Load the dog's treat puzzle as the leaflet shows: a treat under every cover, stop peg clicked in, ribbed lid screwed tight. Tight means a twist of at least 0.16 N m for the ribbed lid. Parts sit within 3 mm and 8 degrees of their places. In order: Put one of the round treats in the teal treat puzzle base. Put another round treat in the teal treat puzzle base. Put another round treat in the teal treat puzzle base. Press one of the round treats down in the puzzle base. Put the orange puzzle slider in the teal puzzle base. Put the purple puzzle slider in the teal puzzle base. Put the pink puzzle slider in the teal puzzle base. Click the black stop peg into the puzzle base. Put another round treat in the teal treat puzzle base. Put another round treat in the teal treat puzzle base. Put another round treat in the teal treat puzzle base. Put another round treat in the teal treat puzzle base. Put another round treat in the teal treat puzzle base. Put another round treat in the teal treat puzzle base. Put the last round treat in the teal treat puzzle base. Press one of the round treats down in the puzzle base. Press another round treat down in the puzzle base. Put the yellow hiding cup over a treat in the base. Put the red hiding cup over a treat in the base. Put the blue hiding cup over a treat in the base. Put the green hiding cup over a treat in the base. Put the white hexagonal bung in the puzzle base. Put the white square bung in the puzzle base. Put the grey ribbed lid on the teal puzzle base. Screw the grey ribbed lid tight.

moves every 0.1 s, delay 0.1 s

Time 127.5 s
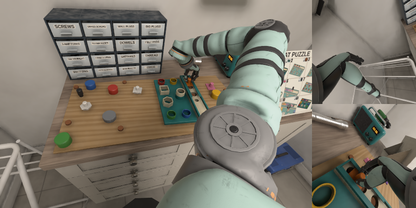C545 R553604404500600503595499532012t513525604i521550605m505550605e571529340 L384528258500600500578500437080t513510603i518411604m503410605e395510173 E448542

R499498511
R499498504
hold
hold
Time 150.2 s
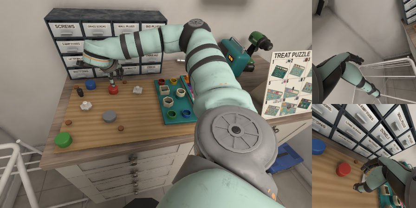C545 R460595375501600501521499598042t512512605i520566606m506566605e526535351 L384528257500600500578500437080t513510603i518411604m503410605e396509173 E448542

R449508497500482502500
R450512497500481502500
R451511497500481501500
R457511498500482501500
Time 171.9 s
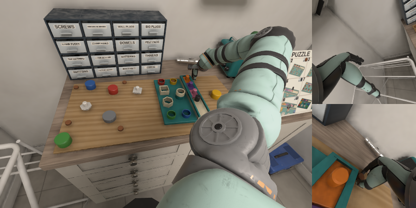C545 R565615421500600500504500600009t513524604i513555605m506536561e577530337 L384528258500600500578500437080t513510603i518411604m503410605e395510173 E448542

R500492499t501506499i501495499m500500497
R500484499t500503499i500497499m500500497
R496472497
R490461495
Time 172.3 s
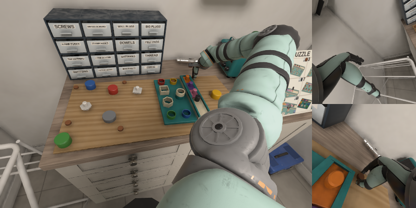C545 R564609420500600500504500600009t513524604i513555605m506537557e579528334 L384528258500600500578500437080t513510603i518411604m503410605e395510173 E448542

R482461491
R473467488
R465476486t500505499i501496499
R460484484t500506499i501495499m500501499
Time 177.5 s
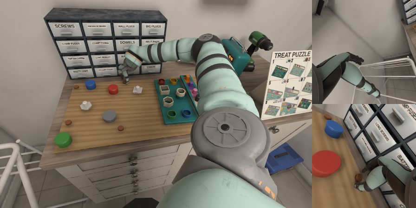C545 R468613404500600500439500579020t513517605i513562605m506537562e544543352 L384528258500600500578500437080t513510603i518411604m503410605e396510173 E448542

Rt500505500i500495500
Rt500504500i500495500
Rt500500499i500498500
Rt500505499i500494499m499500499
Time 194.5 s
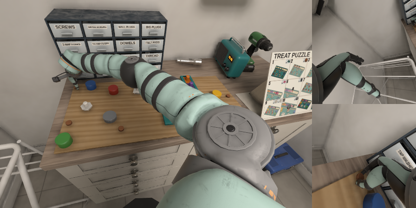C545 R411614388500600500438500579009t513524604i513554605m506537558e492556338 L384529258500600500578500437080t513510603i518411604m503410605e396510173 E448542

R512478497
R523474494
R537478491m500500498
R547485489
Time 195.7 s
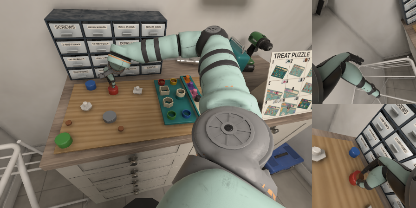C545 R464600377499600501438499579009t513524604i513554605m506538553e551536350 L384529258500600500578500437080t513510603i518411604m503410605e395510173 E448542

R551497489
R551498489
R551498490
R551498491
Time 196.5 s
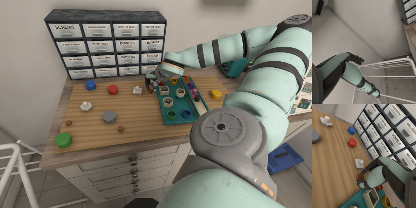C545 R509600369500600501438499579009t513524604i513554605m506538553e584521327 L384529258500600500578500437080t513510603i518411604m503410605e395510173 E448542

R541505487e519489472
R531506488e514494479
R518506492
R508504496
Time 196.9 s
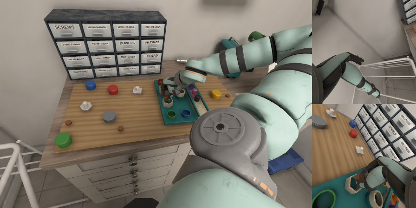C545 R522603365500600500438499579009t513524604i513554605m506538553e591517318 L384528258500600500578500437080t513510603i518411604m503410605e395510173 E448542

R503502498
hold
hold
hold
R501499498t500504499i500496499
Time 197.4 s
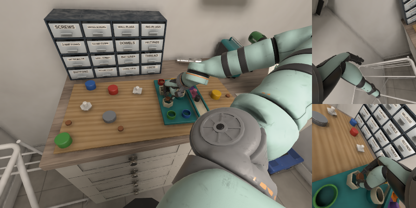C545 R523604365500600500438500579009t513524604i513554605m506538553e591517317 L384529258500600500578500437080t513510603i518411604m503410605e395510173 E448542

R501500498t499500500i500499500
Rt500499500i500501500
R500499499t500498500i500502500
Rt500498500i500502500
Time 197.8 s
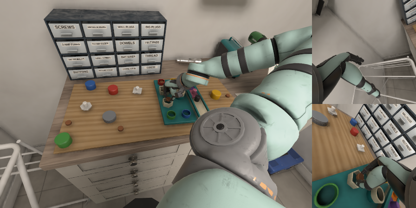C545 R523605364500600500438500579011t512522604i513555605m506538553e591517317 L384528258500600500578500437080t513510603i518411604m503410605e395510173 E448542

Rt500497500i500503500
Rt500494500i500507500m500499503
Rm500499506
Rm500498506
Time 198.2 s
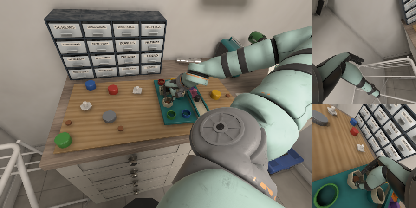C545 R523605364500600500438500579018t512518604i513560605m506537554e591517317 L384528258500600500578500437080t513510603i518411604m503410605e395510173 E448542

Ri500502500m500500505
R500498498m500500504
R496495498
R489492498500499500500
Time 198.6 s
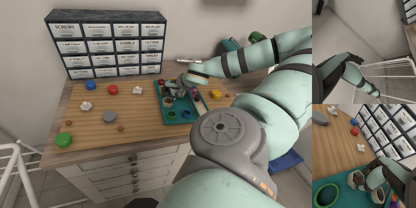C545 R523605364500600500438500579021t512516604i513563605m506536560e591517317 L384528258500600500578500437080t513510603i518411604m503410605e395510173 E448542

R476492499m500500501
R462493501500498500500
R453495500500497500500
R449498498
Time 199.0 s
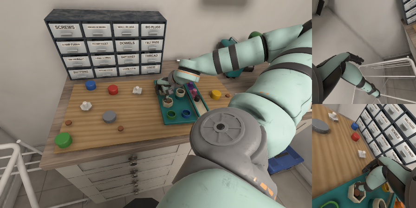C545 R510602365500600499436501577021t512516604i513563605m506536562e584521328 L384528258499600500578500437080t513510603i518411604m503410605e395510173 E448542

R448499493501498501500
R448500486501497501500
R450500480
R452501477501498500500
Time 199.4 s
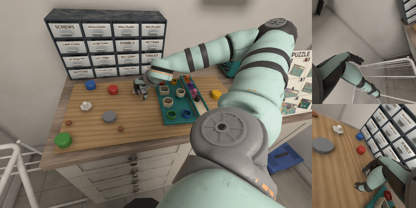C545 R487602360500600500434500575021t512516604i513563605m506536562e569530342 L384528258500600500578500437080t513510603i518411604m503410605e395510173 E448542

R454503474500497500500e454517522
R454503472500497501500
R454503473500498501500
R454504474500498501500
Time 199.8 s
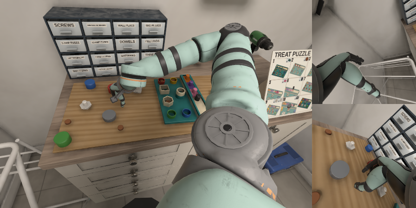C545 R469603351500600500431500573021t512516604i513563605m506536562e555534349 L384527257500600500578500437080t513510603i518411604m503410605e396509173 E448542

R453505476500497500500
R452505479
R451506481501498501500
R452507483501497501500
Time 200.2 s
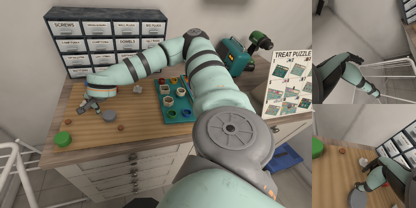C545 R445606339501600500429501570021t512516604i513563605m506536562e525542352 L384527257499600500578500437080t513510603i518411604m503410605e396509173 E448542

R458507486500497501500
R466507489500498501500
R478505493500498501500
R489503497
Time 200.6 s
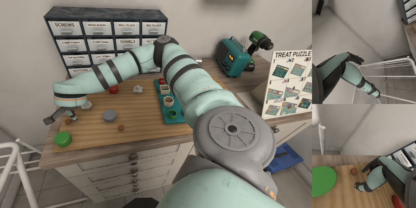C545 R427610334501600500427501568021t512516604i513563605m506536562e510547348 L385527257500600500578500437080t513510603i518411604m503410605e396509173 E448542

R497502499
hold
hold
hold
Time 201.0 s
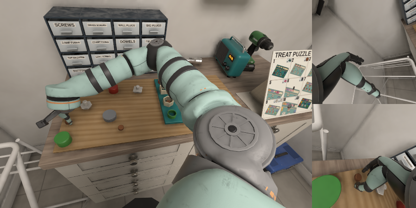C545 R425611333500600500426500567021t512516604i513563605m506536562e509547348 L385527257500600500578500437080t513510603i518411604m503410605e396509173 E448542

hold
hold
R502498500
R502498501
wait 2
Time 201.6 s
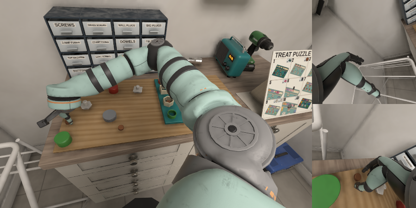C545 R425611334500600500426500567021t512516604i513563605m506536562e509547348 L385527257500600500578500437080t513510603i518411604m503410605e396509173 E448542

hold
R499505499t501505500i500495500
R497510500i500490500
R499506500t500504500i500496500
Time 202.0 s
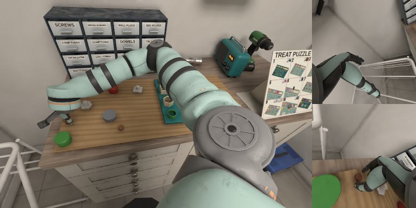C545 R425613334500600500426500567018t513518604i513561605m506536562e509548348 L385527257500600500578500437080t513510603i518411604m503410605e396509173 E448542

R501501500t500504500i500495500
Ri500497500
Rt500504500
Rt500499500i500499500
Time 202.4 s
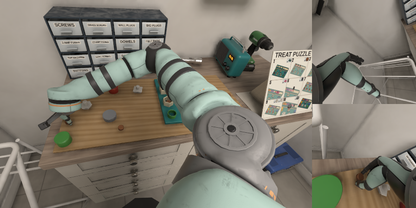C545 R424614334500600500426500567011t513522604i513555605m506536562e508549348 L385527257500600500578500437080t513510603i518411604m503410605e396509173 E448542

Rt500504499i500495499m500500499
Rt500507498i501492497m500500497
R501498500500501500500i501492498
R505494500500504500500t500508498m500500497
R511490500501508500500m500500497
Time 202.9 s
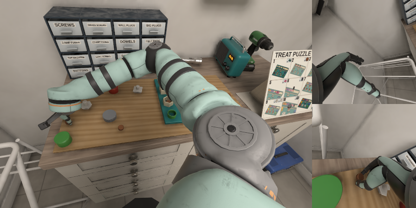C545 R425614334500600500427500568009t513523604i513553605m506536560e509549348 L385527257500600500578500437080t513510603i518411604m503410605e396509173 E448542

R520488502501513500500i501493498
R527487503500517500500t501507499m500500497
R531489503500518500500e510484502
R532491503500519500500e509482501
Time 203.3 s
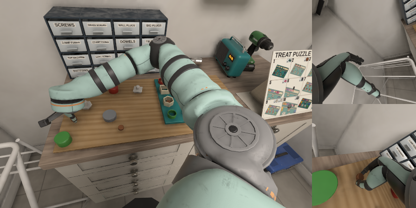C545 R434609335500600500443500582009t512523604i513553605m506536556e513543349 L385527257500600500578500437080t513510603i518411604m503410605e396509173 E448542

R532492503500519500500m500500498e507480500
R532493504500519499500e508482501
R532493506500519499500e511487502
R532493507500519499500m500501499e511486501
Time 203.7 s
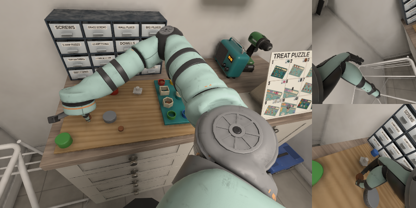C545 R447607337499600500469499595009t513523604i513553605m506536554e517537350 L384529258500600500578500437080t513510603i518411604m503410605e395510173 E448542

R531493510500519499500e511484500
R529493513500519499500
R528495516500519499500
R527495519500519499500
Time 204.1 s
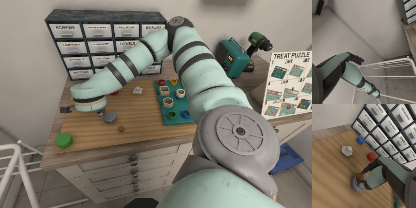C545 R460606343499600500497500600010t513523604i513553605m506537553e523532350 L384529258500600500578500437080t513510603i518411604m503410605e395510173 E448542

R526495520500519499500
R525495520500519500500
R526496519500518500500
R528496516500518499500
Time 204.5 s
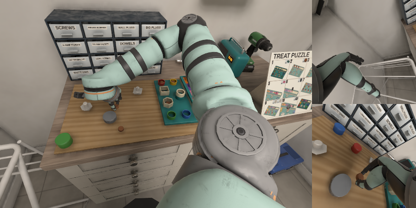C545 R472604352499600500526500597010t513523604i513553605m506537553e532531351 L384529258500600500578500437080t513510603i518411604m503410605e395510173 E448542

R530497511500519499500
R531497506500519500500
R531497501501518500500
R532498496501518499500
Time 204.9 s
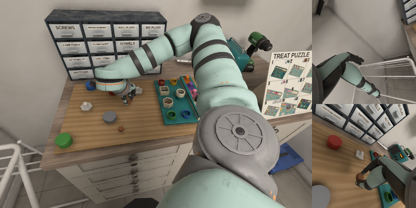C545 R485603356499600500552501585010t513523604i513553605m506537553e540530350 L384529258500600500578500437080t513510603i518411604m503410605e395510173 E448542

R532498493500519499500
R532498492500519499500
R531498491500518499500
R531498491500518500500
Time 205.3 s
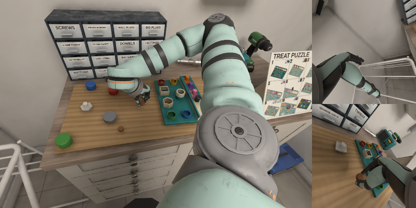C545 R499603353500600501574500567010t513523604i513553605m506537553e549529349 L384529258500600500578500437080t513510603i518411604m503410605e395510173 E448542

R531499490500519500500
R531500489499519499500
R532500490499519499500
R531500491500518500500
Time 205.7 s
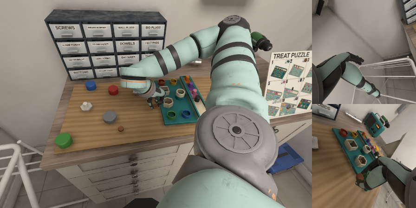C545 R513603349500600500590500543010t513523604i513553605m506537553e559529346 L384529258500600500578500437080t513510603i518411604m503410605e395510173 E448542

R531503492500518500500
R529505494500518499500
R520505497500513499500
R509504498500507500500
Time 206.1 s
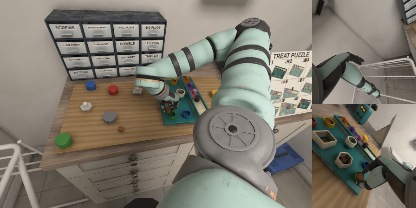C545 R525605347500600500599500517010t513523604i513553605m506537553e567529343 L384529258500600500578500437080t513510603i518411604m503410605e395510173 E448542

R503502498
hold
hold
hold
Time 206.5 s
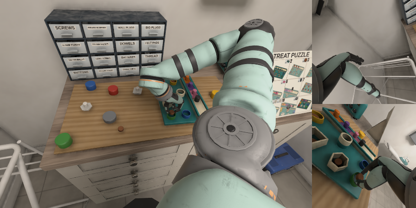C545 R527606346500600500599500513010t513523604i513553605m506537553e567529343 L384529258500600500578500437080t513510603i518411604m503410605e395510173 E448542

hold
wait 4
R500500499t500504499i500497499
R500501498t500501500i500499500
R501500498t500499500i500501500
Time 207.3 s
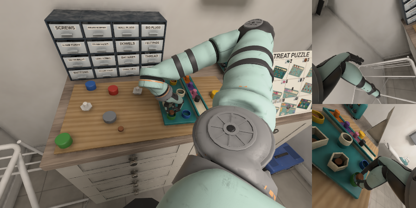C545 R526607346500600500599500513010t513523604i513553605m506537553e567529343 L384529258500600500578500437080t513510603i518411604m503410605e395510173 E448542

Rt500498500i500501500
Rt500497500i500502500
Rt500497500i500503500
Rt500494500i500508500m500499503
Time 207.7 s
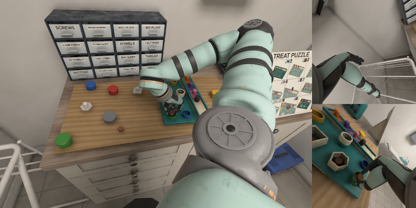C545 R527607346500600500599500513013t513520604i513555605m506537553e567529343 L384529258500600500578500437080t513510603i518411604m503410605e395510173 E448542

Rm500499506
Rm500499506
Rm499500505
R500498499i500501500m499500504
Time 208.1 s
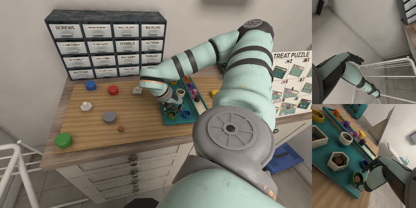C545 R527607346500600500599500513021t512515604i513563605m506536559e567529343 L384529258500600500578500437080t513510603i518411604m503410605e395510173 E448542

R497494499500498500500
R491490500500495500500
R477491504500493500500
R464493508500491500500
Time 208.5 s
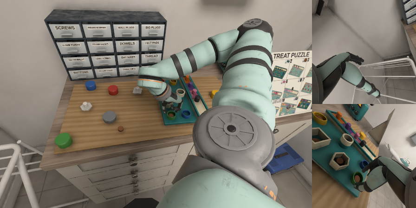C545 R523605347500600500598500518022t512515604i513563605m505536562e563530345 L384529258500600500578500437080t513510603i518411604m503410605e395510173 E448542

R457496510500490500500
R455500510500490500500
R455502506500490500500
R456502499501490501500
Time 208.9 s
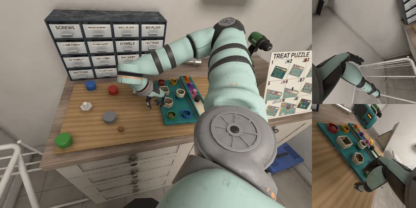C545 R504604351501600499594499533022t512515604i513563605m505536562e546532350 L384529258500600500578500437080t513510603i518411604m503410605e395510173 E448542

R460503487501490501500
R464505476500490501500
R469506468500490501500
R475507463500490501500
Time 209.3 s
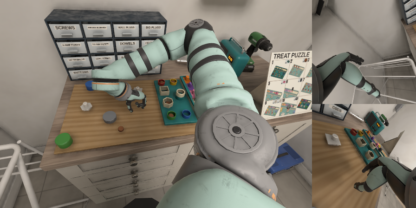C545 R487607344501600500588499547022t512515604i513563605m505536562e528535351 L384529258500600500578500437080t513510603i518411604m503410605e395510173 E448542

R479508465500490501500
R482509472500491500500
R487508482500493500500
R493506491499496501500
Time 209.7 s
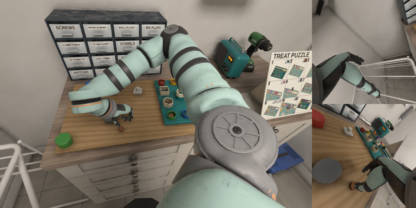C545 R477611331501600501580499559022t512515604i513563605m505536562e515539350 L384529258500600500578500437080t513510603i518411604m503410605e396510173 E448542

R498503496
R500500499
hold
hold
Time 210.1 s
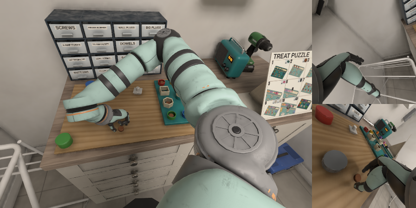C545 R476613329500600500579500561022t512515604i513563605m505536562e514540349 L384529258500600500578500437080t513510603i518411604m503410605e395510173 E448542

hold
hold
R500505500t500505500i500495500
R500510501
R501506500t500505500i500495500
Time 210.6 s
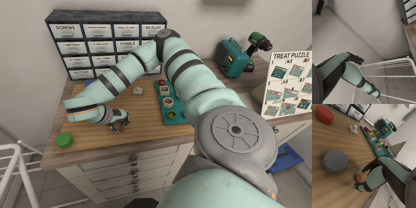C545 R475614330500600500579500561019t513517604i513562605m505536562e513542349 L384529258500600500578500437080t513510603i518411604m503410605e395510173 E448542

R501501499t500505500i500495500
Rt500504500i500495500
Rt500504500i500495500
Ri500497499
